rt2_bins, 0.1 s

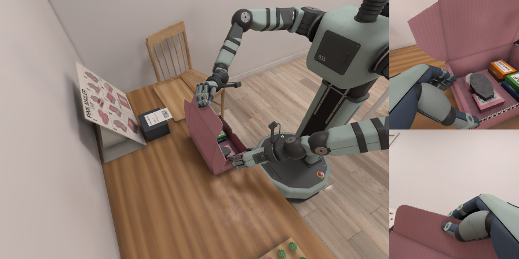R 676 -24 1059, 55 76 -34, 54 -1 84, 0, tips 15 35 104, 18 48 107, 4 43 103, -10 39 103. L 600 115 879, 3 -65 -76, -100 -6 1, 70, tips 13 2 104, 18 -81 106, 3 -81 106, -10 -81 102. Base. Camera 900 433 1528, -23 -60 -76, -90 42 -6

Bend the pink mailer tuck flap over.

0 124 129 125 128 113 128 255 128 127 129 129 129 130 128 128 128 128 128 128 128 128 128 128 128 128 33 128 128 128 128 128 128 128 128 128 128 128 128 128 128 128
